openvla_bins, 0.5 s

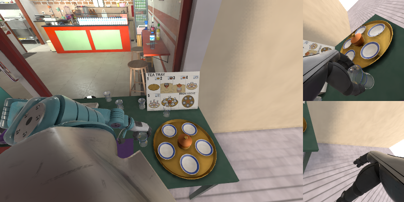R 446 401 245, 0 74 67, 79 -41 46, 96, tips 15 -12 123, 21 106 124, 4 106 125. L -51 204 632, 0 74 67, -93 24 -27, 46, tips 15 -15 124, 21 -76 125, 4 -76 125. Base. Head 52 42. Camera 673, 0 -74 -67

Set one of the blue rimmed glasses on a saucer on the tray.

128 128 128 128 128 128 255 128 128 128 128 128 128 128 128 128 172 128 108 128 128 126 82 128 128 128 128 128 128 128 128 128 128 128 128 128 128
